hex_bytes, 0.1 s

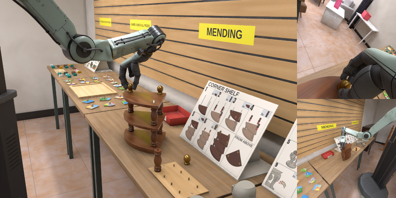R -83 325 1300, 0 100 1, -84 0 55, 20, tips 19 36 149, 31 75 150, 8 76 150, -13 51 68. Base. Camera 576, 0 29 96, 100 0 0

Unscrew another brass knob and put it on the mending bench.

800800800800800800D308017E380180080080080080F7F4800800800800800800
